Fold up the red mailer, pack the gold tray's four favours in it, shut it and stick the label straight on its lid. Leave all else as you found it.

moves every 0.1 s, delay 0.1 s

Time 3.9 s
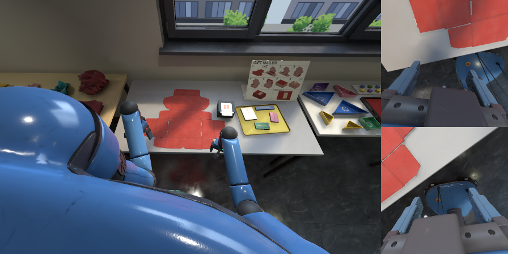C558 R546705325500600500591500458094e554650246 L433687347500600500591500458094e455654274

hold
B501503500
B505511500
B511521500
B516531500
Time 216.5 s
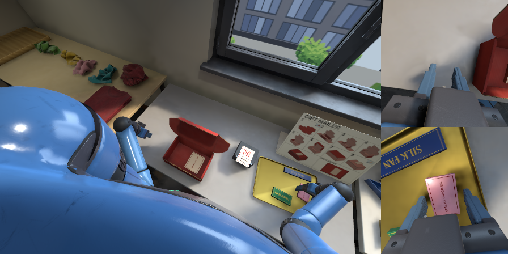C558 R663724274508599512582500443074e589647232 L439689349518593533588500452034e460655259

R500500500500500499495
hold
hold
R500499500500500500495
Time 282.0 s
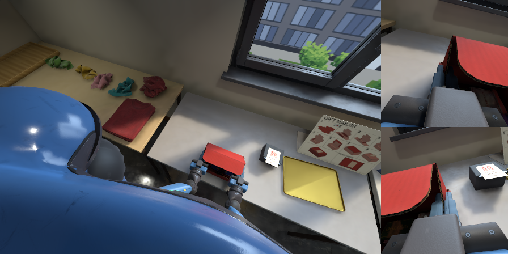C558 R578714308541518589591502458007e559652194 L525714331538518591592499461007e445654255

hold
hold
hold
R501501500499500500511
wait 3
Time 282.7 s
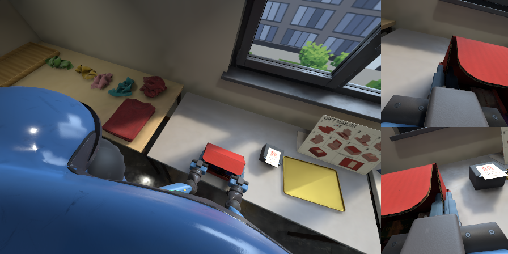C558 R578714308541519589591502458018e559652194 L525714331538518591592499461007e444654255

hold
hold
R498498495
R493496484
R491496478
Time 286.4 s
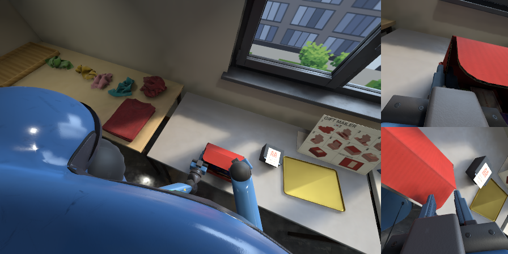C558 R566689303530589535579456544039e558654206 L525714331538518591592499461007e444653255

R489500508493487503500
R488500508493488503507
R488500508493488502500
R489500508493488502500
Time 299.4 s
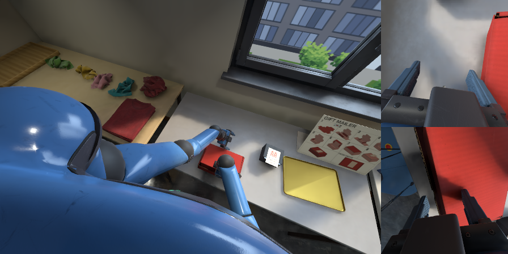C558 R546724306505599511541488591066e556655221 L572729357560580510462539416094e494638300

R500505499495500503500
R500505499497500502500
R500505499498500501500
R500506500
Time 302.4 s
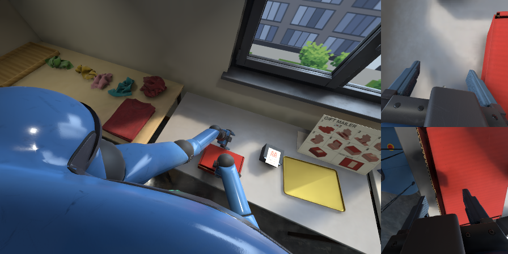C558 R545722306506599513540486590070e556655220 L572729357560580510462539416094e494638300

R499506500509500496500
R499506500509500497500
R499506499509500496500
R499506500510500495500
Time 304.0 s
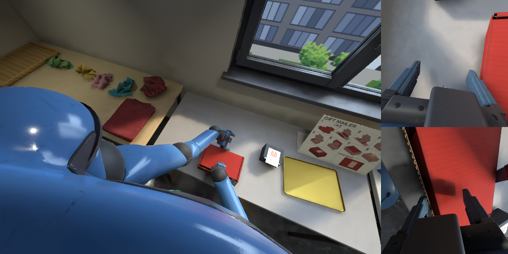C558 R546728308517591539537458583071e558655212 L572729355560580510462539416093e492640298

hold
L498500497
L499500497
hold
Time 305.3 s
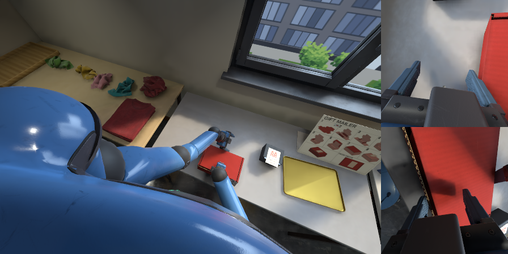C558 R546728308517591538537458583071e558655212 L571729353560579511462539416093e490642295

hold
hold
hold
L499501497
hold
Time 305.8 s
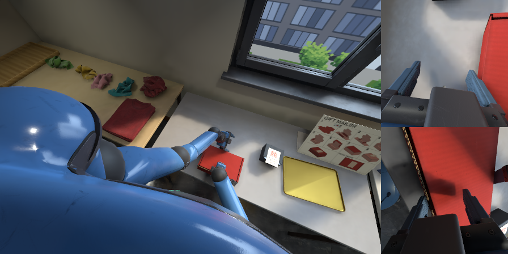C558 R546728308517591538537458583071e558655212 L571729353560579510462539416093e490642295

L499501497
L498501497
hold
L498501497
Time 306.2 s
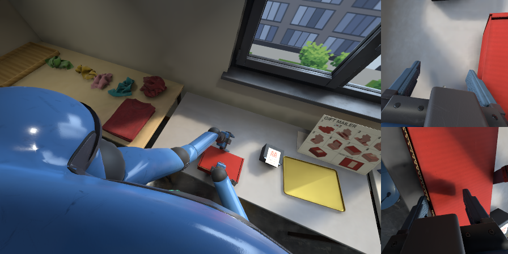C558 R546728308517591538537458583071e558655212 L571729352560579511462540416093e489643294

hold
hold
hold
R498496497 L501499503
R497492493 L503495507
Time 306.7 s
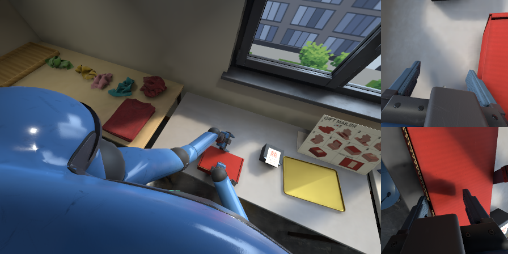C558 R546728308517591538537458583071e558655212 L571729352560579511462540416093e489643294

R499488491 L502488507
R501485491 L501483504
R503482492 L500478502
R506480492 L499475501500500500485
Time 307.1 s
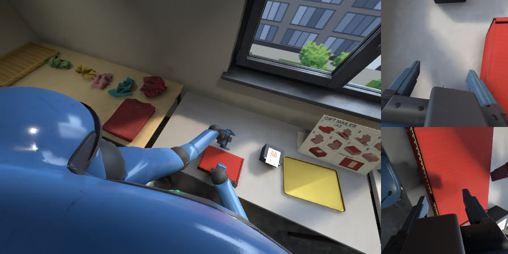C558 R545722304517591539537458583070e560654206 L571723355560580510462539416094e488644293

R508481492 L497475500
R510483491500500500492 L497476500500500501470
R511485490501500500500 L496478499
R511487490503500500484 L495480497499499501460
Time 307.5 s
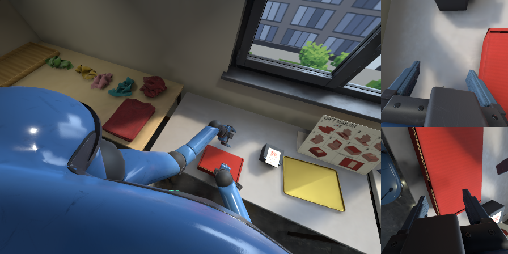C558 R549715301517591539537458583070e561654202 L570713355559580511462539416089e485646291

R513488490504500500500 L493479494498499503500
R514489489505500501476 L491479491498500504473
R514489488506499501500 L490481489497499505500
R515490487507499501492 L489482487497499505483
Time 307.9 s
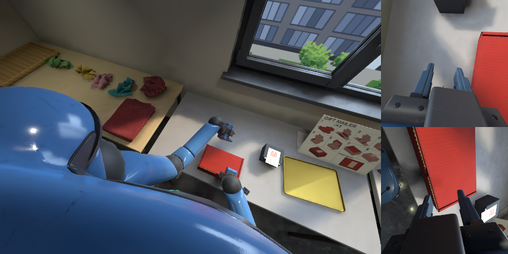C558 R554709297516588544537453580046e561652193 L567704353556582509462536415035e482648287

R516492488508500501500 L487484485497499506500
R517493489509500501492 L487484484496499507487
R517494490509499501500 L487485483496499507500
R517495489509499501500 L487486484496499507500
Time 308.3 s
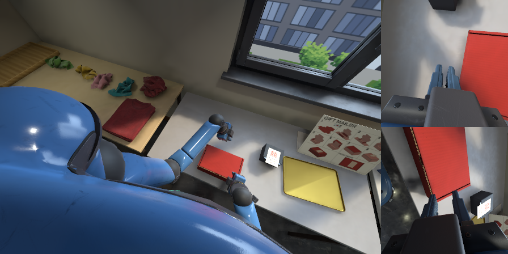C558 R562705292514583554538445574030e559648181 L561697346548588506460528412005e480650284

R516496490509499501500 L487488484496499507500
R514498491508499501500 L488490486496499506500
R509499495505500500500 L493495492
L498499498499500501500
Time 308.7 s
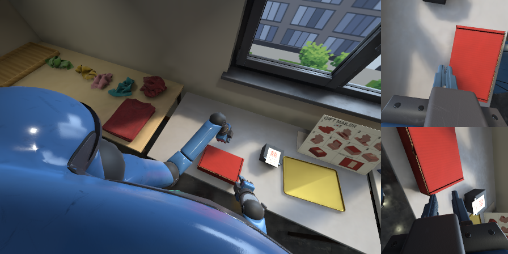C558 R569704287511575565538436567030e550644172 L556691339539592502460519410003e479650281

hold
hold
hold
hold
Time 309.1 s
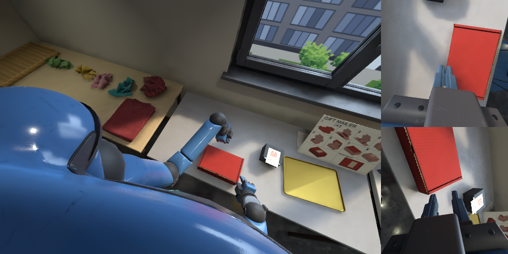C558 R569704287512574566538435566030e549643171 L555691338538592501460518410003e479650281

R502500501501501500500
R508501504502502499500
R517503509504504497500
R525505514506507495500
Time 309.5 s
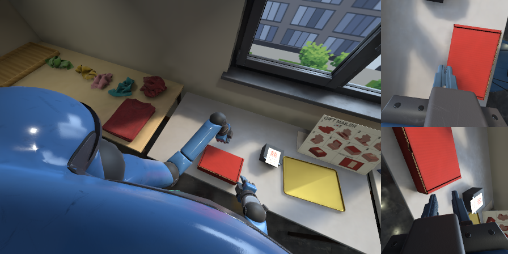C558 R571704288513573567538434565030e549644172 L555691339538592501460518410003e479650281

R533506518507509493500
R540505520509509492500
R546504520511510490500
R551503519511510489500
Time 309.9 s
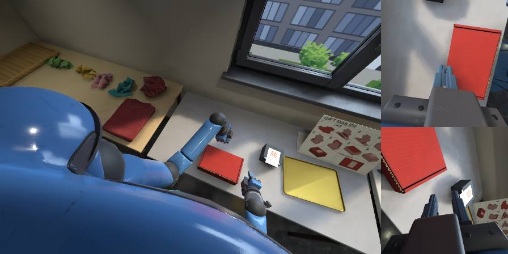C558 R588707297530561573538422550030e545648183 L555691339538592501460518410003e479650281

R554501517512509488500
R556500515512508487500
R554499513512506487500
R552497510512504487500
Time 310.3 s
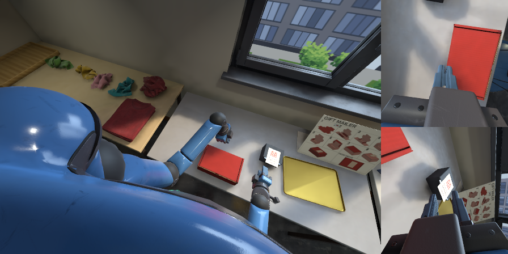C558 R608708304547543577529410532030e545652194 L555691339538592501460518410003e479650281

R549497506511502488500
R545497503509500489500
R539497501508499491500
R534497499508497492500
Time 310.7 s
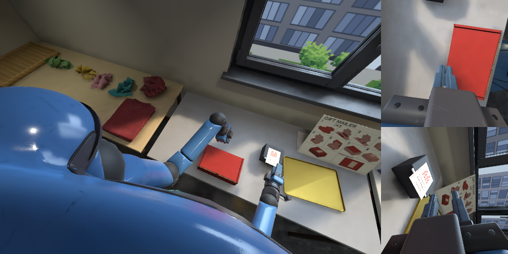C558 R629707307555520581513402516030e551654208 L555691339538592501460518410003e479650281

R528498497507496494500
R522499496506496496500
R517499495505495497500
R513500495504495498500
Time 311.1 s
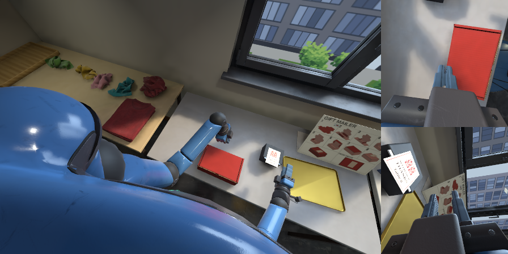C558 R642706306552506585503400505030e560655218 L555691339538592501460518410003e479650281

R510500495503496498500
R507499496502497499500
R504499498
R501500499
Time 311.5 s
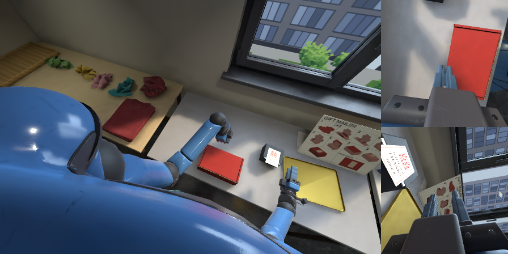C558 R647706304546500589500400500030e567654221 L555691339538592501460518410003e479650281

hold
hold
hold
B497504500
B492513500
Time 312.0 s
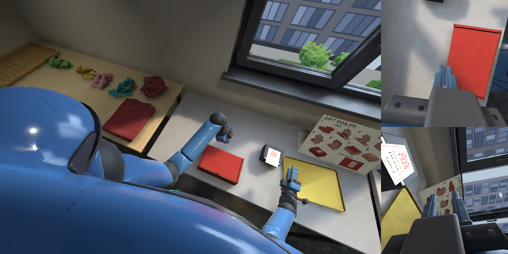C558 R647706304546500589500400500030e567654221 L555691339538592501460518410003e479650281

B486523500
L495498499 B481530501
B479533501
B480532501
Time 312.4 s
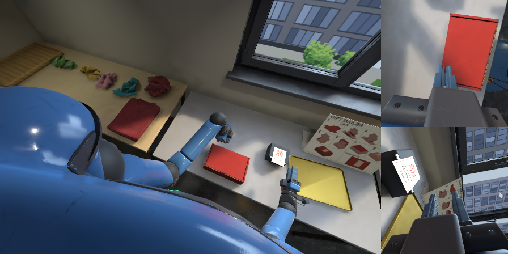C558 R647706304546500589500400500030e567654221 L555691338538593501460518410003e479650281

B484525500
B490515500
hold
hold
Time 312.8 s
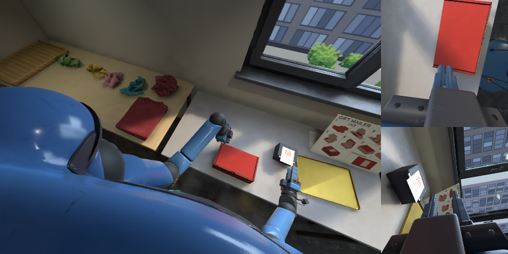C558 R648705304546500589500400500030e570654222 L557690339539592501460518410003e482651281

hold
hold
hold
hold
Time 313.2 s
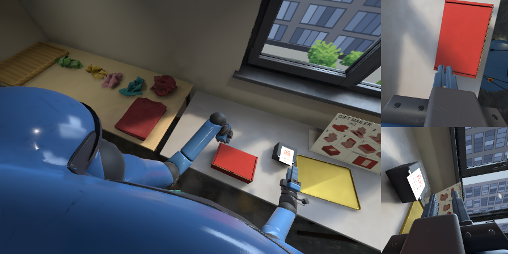C558 R646706304546500589501400500030e566654221 L555691338538593501460518410003e477650281

hold
hold
hold
hold
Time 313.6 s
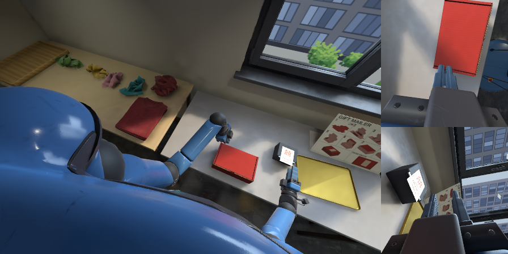C558 R647706304546500589500400500030e568654221 L556691339538592501460518410003e479650281

R500501500 L500501500
R498505500e500506500 L498506500e500506500
R498513500e499515499 L498513500e500515500
R500521500e500520500 L499520500e500521500
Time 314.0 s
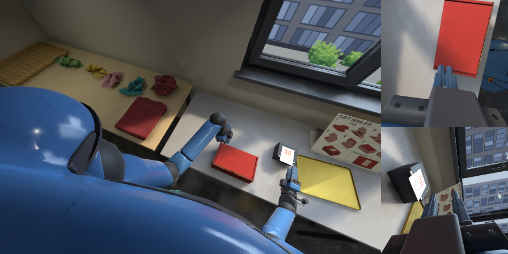C558 R647706304546500589500400500030e568654222 L555691339538592501460518410003e479650281

R501526500e504521502 L501525500e500521499
R501526500e504520502 L501526500e499521499
R501522500e502520501 L501523500e500521500
R500519500e500520500 L500519500e500520500
